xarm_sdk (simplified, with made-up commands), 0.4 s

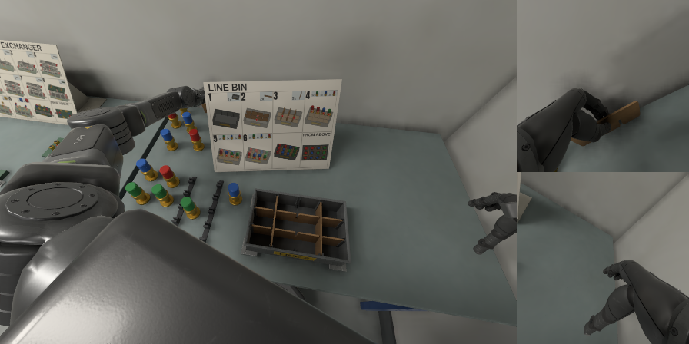R 426 -328 1026, 0 0 -100, 100 1 0, 96, tips 15 -12 123, 21 106 124, 4 106 125, -13 107 122, -28 104 102. L 622 525 899, 36 -17 -92, -91 -31 -29, 1, tips 15 -38 124, 24 -54 125, 7 -53 125, -10 -40 64, -21 -39 58. Base. Head 28 56. Camera 54 34 1475, 49 26 -83, 47 -88 0
right.set_servo_cartesian([426.5, -327.8, 1025.7, -179.9, -0.1, 90.4])
right.set_gripper_position(850)
right.move_thumb(15.0, -12.0, 123.1)
right.move_index(21.1, 105.7, 124.2)
right.move_middle(4.0, 106.2, 125.3)
right.move_ring(-12.5, 106.7, 121.6)
right.move_little(-28.2, 104.4, 102.2)
left.set_servo_cartesian([621.7, 524.9, 899.1, -162.3, -15.3, -76.0])
left.set_gripper_position(8)
left.move_thumb(15.3, -37.7, 124.4)
left.move_index(23.9, -54.4, 125.3)
left.move_middle(6.5, -52.6, 125.2)
left.move_ring(-9.7, -40.3, 63.8)
left.move_little(-21.4, -39.4, 57.9)
base.move(0.0, 0.0, 0.0)
head.move(28.0, 55.9)

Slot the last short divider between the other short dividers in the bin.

right.set_servo_cartesian([426.3, -327.8, 1025.8, -179.9, -0.2, 90.4])
left.set_servo_cartesian([614.0, 548.7, 923.2, -162.9, -15.4, -75.9])
left.set_gripper_position(0)
left.move_thumb(15.4, -43.4, 122.8)
left.move_index(22.9, -52.4, 124.3)
left.move_middle(6.3, -49.8, 124.1)
left.move_ring(-9.6, -41.2, 60.1)
left.move_little(-20.9, -40.3, 54.4)
base.move(-0.1, -0.1, 0.0)
